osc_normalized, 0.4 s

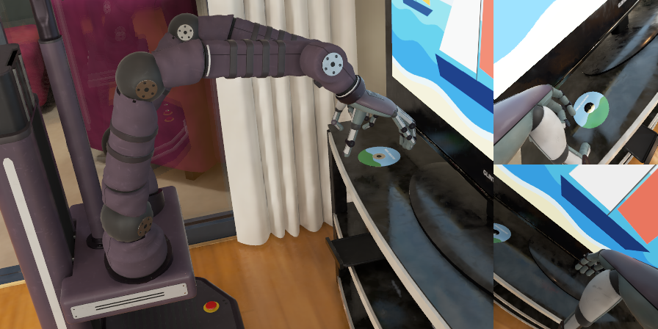R 628 -252 861, 0 0 -100, 100 0 0, 114, tips 15 -24 137, 21 109 141, 4 109 141, -13 110 136, -28 111 118. L 714 153 706, -6 -6 -100, -93 37 3, 33, tips 16 -7 131, 15 -75 127, 7 -35 80, -8 -32 70, -22 -31 62. Camera 179 -1461 1534, 12 87 -47, 97 -19 -12

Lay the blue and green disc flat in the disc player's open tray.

[0.001, -0.002, -0.001, 0.000, 0.000, 0.000, -1.00, 0.000, 0.000, 0.000, 0.000, 0.000, 0.000, 0.000, 0.000, 0.000, 0.000, 0.000, 0.000, 0.000, 0.000, 0.000, 0.118, -0.171, -0.202, -0.003, 0.001, -0.022, 0.42, -0.005, 0.019, -0.012, -0.006, -0.022, 0.001, 0.000, 0.000, 0.007, 0.000, 0.000, 0.007, 0.000, -0.003, 0.003]
